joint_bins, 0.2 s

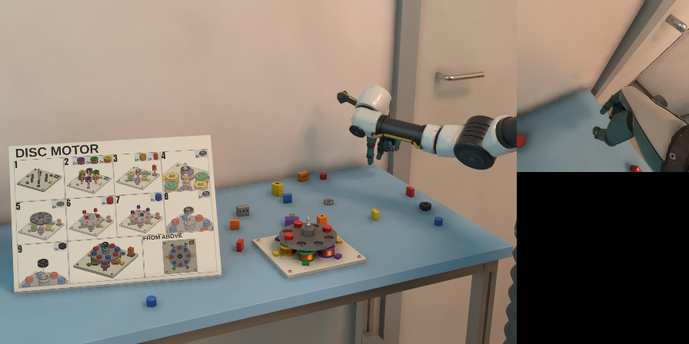R joints 40 46 49 -3 -88 97, 405 -744 66, 14 -10 -98, -54 -84 1, 16, tips 15 25 124, 15 68 126, 6 43 74, -10 40 66, -21 39 59. Torso joints 301. Base. Camera 507 1308 781, 10 -93 -35, -99 -10 -1

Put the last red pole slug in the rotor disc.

127 129 130 129 127 128 42 128 128 128 128 128 128 128 128 128 128 128 128 128 128 128 128 159 122 135
